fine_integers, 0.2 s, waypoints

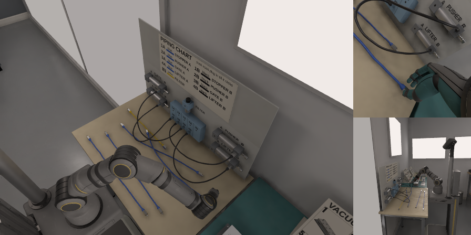R 490 -301 31, 3 0 -100, 98 20 3, 17, tips 12 24 105, 18 55 106, 4 53 105. Base. Camera 106 -515 1058, 43 49 -75, 76 -65 1
48993,-30125,3137,19676,24196,363,1711,1230,2445,10476,1811,5485,10622,365,5348,10502,0,0,0

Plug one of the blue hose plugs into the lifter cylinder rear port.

49263,-30246,2700,20079,24441,-443,2109,1228,2278,10495,1804,5580,10517,367,5594,10471,-15,-3,0
